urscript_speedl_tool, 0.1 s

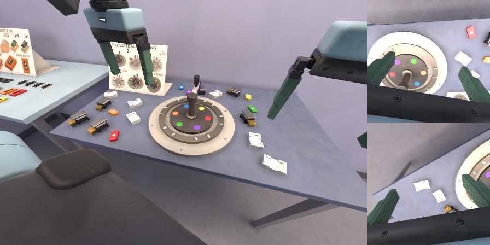R 210 134 138, 0 100 0, -86 0 51, 110. L -133 126 308, 0 100 0, -86 0 51, 110. Base. Head 31 44. Camera 445, 0 69 72, 100 0 0

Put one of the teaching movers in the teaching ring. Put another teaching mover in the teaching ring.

speedl(in_tool([0.000, 0.000, 0.000, 0.00, 0.00, 0.00]), a=5) # right
rq_move(0) # right
speedl(in_tool([0.000, 0.000, 0.000, 0.00, 0.00, 0.00]), a=5) # left
rq_move(0) # left
set_base([0.138, 0.071, 0.12])
set_head([0.00, 0.00])
